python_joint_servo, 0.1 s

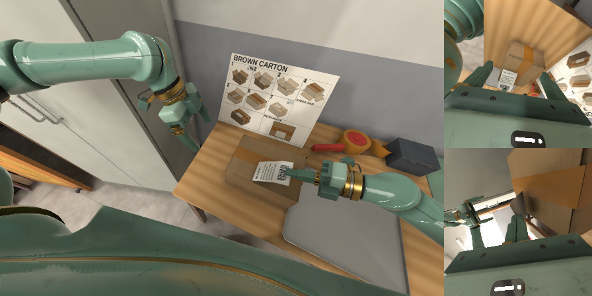R joints 20 64 -41 125 -78 39 15, 364 -128 171, 18 91 -38, -8 -37 -93, 0. L joints 97 57 -90 125 122 -80 -2, 392 144 243, 0 -41 -91, 100 -2 0, 100. Torso joints 337. Base. Camera 135 17 581, 54 14 -83, 25 -97 0
right.servo_j([0.351, 1.125, -0.716, 2.176, -1.363, 0.683, 0.267])
right.gripper.move(0.000)
left.servo_j([1.686, 0.987, -1.577, 2.181, 2.125, -1.391, -0.031])
left.gripper.move(0.100)
torso.move(0.337)
base.move(0.000, 0.000, 0.000)

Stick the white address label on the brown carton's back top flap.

right.servo_j([0.342, 1.095, -0.733, 2.144, -1.373, 0.682, 0.238])
left.servo_j([1.689, 0.805, -1.623, 2.142, 2.043, -1.414, 0.089])
left.gripper.move(0.060)
